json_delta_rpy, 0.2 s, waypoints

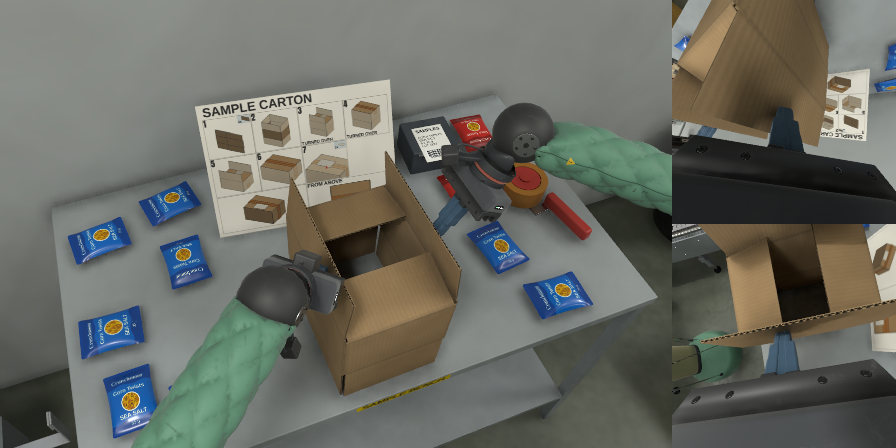R 876 -18 313, 0 52 -85, 100 0 0, 0. L 869 201 314, 50 -50 -71, 70 71 0, 0. Base. Camera 396 385 1110, 55 -24 -80, -39 -92 2

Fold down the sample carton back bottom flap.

{"right": {"position": {"x": 0.1, "y": 6.9, "z": -1.6}, "rotation": {"roll": 0.1, "pitch": 0.0, "yaw": 0.1}}, "left": {"position": {"x": -0.1, "y": -7.3, "z": 0.2}, "rotation": {"roll": -0.1, "pitch": -0.1, "yaw": -0.1}}, "base": {"forward": 0.1, "left": 0.0, "turn_left": 0.0}}
